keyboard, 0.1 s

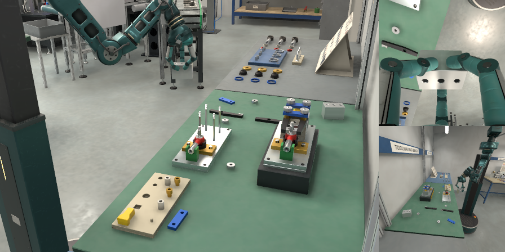R -38 460 1488, 0 100 7, -85 -3 53, 40, tips 0 -15 145, 14 8 148, -45 26 153. Base. Camera 699, -1 43 90, 100 2 0

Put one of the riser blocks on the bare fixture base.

> d9 f2 s21 e2 x15
